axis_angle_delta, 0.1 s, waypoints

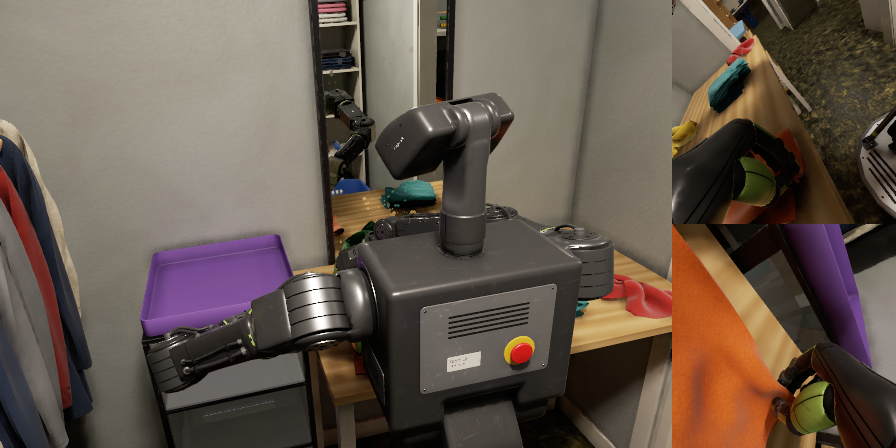R 646 31 843, 40 -6 -91, 11 99 -2, 6, tips 16 40 122, 21 61 125, 4 61 125, -13 57 121, -27 59 109. L 292 66 838, 0 -5 -100, -3 100 -5, 0, tips 12 -43 122, 26 -49 124, 4 -58 125, -13 -51 122, -27 -53 109. Base. Camera -597 308 1580, 90 -18 -40, -22 -97 -6

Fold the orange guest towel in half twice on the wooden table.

right position: 0.0 -0.2 0.8; rotation: 0.71 0.66 0.25 0.1; gripper: 0.0; thumb: 0.1 0.9 -0.3; index: -0.1 -0.9 -0.3; middle: 0.0 -0.3 -0.1; ring: 0.0 -0.1 0.0; little: 0.0 0.0 0.0
left position: 0.0 -0.3 0.9; rotation: 0.67 0.18 0.72 0.6; thumb: 0.8 -2.8 -1.5; index: -0.6 1.3 -0.7; middle: 0.1 1.0 -0.4; ring: 0.0 0.1 0.0; little: 0.0 0.1 0.0
base: 0.0 0.0 0.0
